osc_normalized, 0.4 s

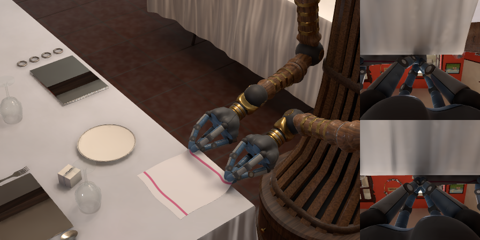R 656 -97 786, 94 1 -34, 23 71 67, 1, tips 0 -7 182, 10 2 184, -2 13 182, -11 3 180. L 655 85 787, 94 1 -34, -25 71 -66, 0, tips 0 5 181, 13 0 182, -1 -10 180, -14 -5 181. Camera 1600 1094 2076, -47 -64 -61, -80 60 -1

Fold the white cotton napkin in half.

[0.000, 0.000, 0.000, 0.000, 0.000, 0.000, 1.00, 0.000, 0.000, 0.000, 0.000, 0.000, 0.000, 0.000, 0.000, 0.000, 0.000, 0.000, 0.000, 0.000, 0.000, 0.000, 0.000, 0.000, 0.000, 1.00, 0.000, 0.000, 0.000, 0.000, 0.000, 0.000, 0.000, 0.000, 0.000, 0.000, 0.000, 0.000]
